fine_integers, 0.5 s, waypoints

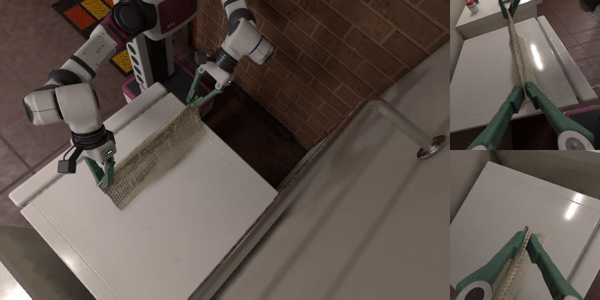R 447 -560 993, 41 -34 -85, -90 -27 -33, 2. L 440 -256 998, -2 -77 -64, -100 2 0, 2. Camera 695 -533 1669, -14 33 -93, 72 68 13
44699,-56033,99348,23425,-18959,8706,192,43973,-25649,99823,16804,-17199,7834,183

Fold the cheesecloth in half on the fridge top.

43192,-55998,101497,23666,-18552,9238,0,42875,-25725,102035,16831,-17177,7793,0
